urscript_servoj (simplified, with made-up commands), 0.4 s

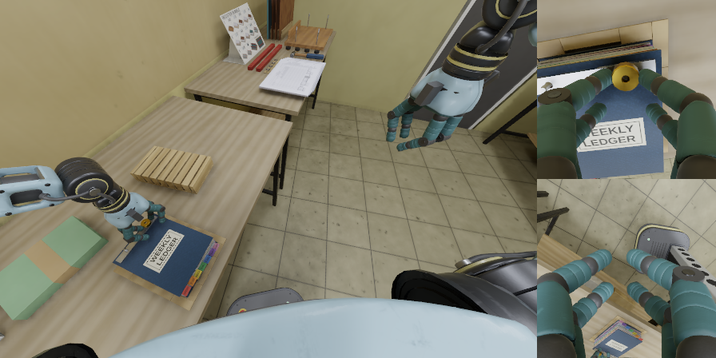R joints -15 102 42 117 -66 108 27, 358 -349 315, 0 0 -100, -99 -17 0, 12, tips 18 -21 131, 19 8 131, -19 8 131, -19 -21 131. L joints -41 121 20 124 -83 56 9, 383 289 77, 0 0 -100, 76 -65 1, 20, tips 19 17 132, 19 -19 133, -19 -28 131, -19 28 131. Torso joints 728. Base. Camera 126 -13 569, 58 -10 -80, -18 -98 0
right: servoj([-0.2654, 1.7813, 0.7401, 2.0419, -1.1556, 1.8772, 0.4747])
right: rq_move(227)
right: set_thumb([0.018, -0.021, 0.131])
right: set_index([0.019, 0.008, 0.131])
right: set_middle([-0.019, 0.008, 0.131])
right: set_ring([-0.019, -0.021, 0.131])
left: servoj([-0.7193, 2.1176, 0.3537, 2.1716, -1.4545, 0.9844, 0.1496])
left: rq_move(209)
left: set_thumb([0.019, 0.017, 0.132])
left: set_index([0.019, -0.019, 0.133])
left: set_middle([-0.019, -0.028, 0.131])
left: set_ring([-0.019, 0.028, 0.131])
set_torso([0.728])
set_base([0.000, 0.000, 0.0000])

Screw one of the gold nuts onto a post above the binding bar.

right: servoj([-0.2648, 1.7806, 0.7402, 2.0431, -1.1559, 1.8777, 0.4755])
right: rq_move(226)
left: servoj([-0.6902, 2.0698, 0.3262, 2.1916, -1.4892, 1.0119, -0.4090])
left: rq_move(243)
left: set_thumb([0.019, 0.007, 0.129])
left: set_index([0.019, -0.009, 0.131])
